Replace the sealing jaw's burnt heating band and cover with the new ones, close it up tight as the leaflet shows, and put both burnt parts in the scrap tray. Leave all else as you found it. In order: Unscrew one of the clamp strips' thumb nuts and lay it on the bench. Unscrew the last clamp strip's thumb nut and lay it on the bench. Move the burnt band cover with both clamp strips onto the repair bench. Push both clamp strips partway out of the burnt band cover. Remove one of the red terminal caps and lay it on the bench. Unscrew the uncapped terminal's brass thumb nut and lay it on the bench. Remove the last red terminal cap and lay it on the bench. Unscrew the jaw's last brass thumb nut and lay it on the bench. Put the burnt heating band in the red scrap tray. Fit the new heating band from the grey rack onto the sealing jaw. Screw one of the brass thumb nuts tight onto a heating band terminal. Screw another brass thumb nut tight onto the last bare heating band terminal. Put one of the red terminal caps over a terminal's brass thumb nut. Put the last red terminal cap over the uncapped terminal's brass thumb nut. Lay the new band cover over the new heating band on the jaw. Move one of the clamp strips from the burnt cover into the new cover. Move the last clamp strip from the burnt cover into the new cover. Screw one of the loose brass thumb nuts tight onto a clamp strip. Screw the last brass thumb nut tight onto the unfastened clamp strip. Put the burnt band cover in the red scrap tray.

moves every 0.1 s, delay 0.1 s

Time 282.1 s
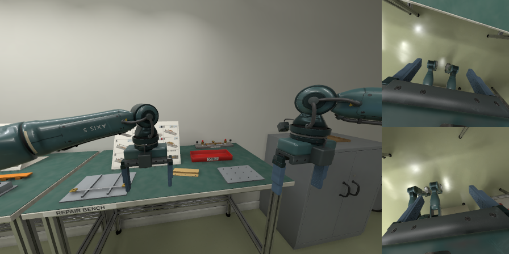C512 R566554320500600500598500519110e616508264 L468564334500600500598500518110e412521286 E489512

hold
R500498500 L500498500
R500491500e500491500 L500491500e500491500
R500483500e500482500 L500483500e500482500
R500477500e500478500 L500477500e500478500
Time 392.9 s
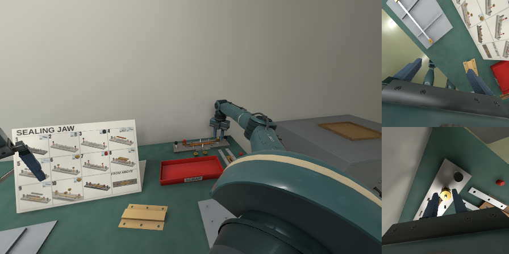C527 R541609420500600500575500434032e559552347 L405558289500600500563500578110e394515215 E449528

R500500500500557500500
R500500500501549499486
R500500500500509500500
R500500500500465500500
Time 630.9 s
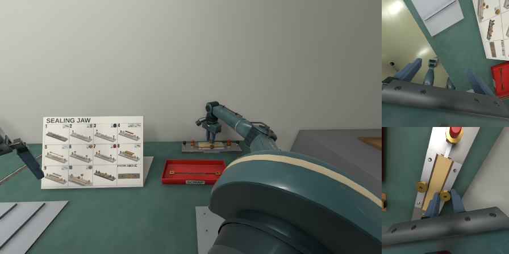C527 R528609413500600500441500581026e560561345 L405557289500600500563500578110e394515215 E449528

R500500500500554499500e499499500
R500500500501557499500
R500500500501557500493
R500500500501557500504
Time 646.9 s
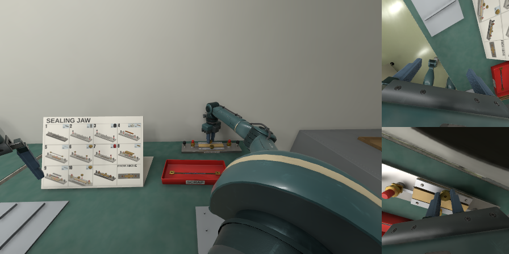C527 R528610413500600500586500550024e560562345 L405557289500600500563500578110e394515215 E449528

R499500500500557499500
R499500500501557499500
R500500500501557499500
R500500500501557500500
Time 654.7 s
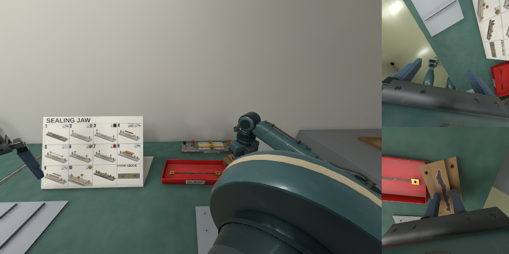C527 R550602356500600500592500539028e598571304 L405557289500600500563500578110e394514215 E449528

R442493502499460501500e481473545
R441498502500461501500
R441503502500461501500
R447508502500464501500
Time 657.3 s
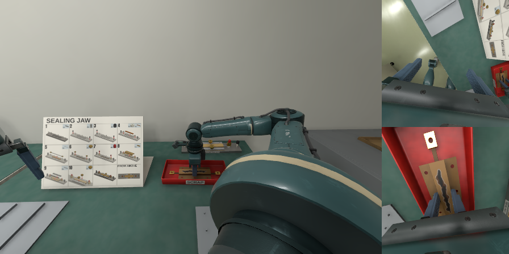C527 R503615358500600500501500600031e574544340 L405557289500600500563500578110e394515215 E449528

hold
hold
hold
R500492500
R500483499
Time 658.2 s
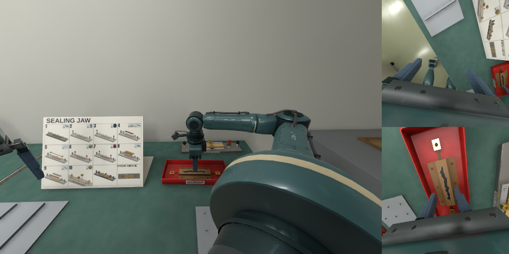C527 R503601356500600500501500600047e576545338 L405557289500600500563500578110e394515215 E449528

R504463487500500500540
R505469485500500499540
R505478485500500499540
R505486486
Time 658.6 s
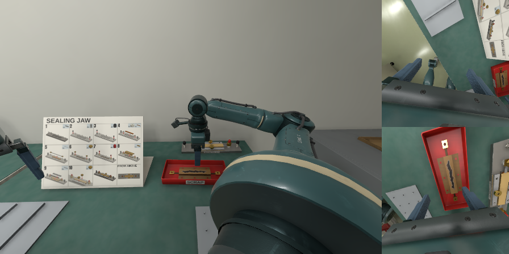C527 R505585350500600500501500600083e577546337 L405557289500600500563500578110e394515215 E449528

R504493489
R502497493
R501500496
hold
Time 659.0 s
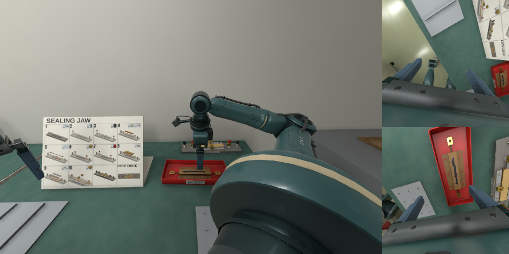C527 R507582346500600500501500600110e578547336 L405557289500600500563500578110e394515215 E449528

R500500500
hold
hold
hold
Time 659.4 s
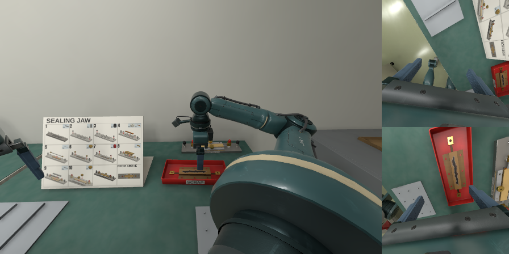C527 R507582346501600500501500600110e578547336 L405557289500600500563500578110e394515215 E449528

hold
hold
hold
hold
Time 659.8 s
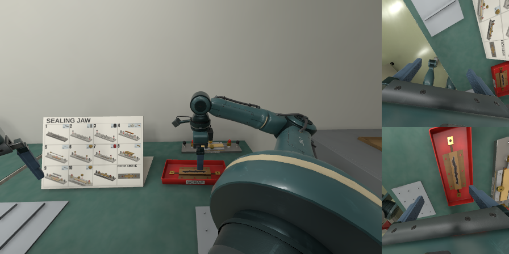C527 R507582346501600500501500600110e578547336 L405557289500600500563500578110e394515215 E449528

done
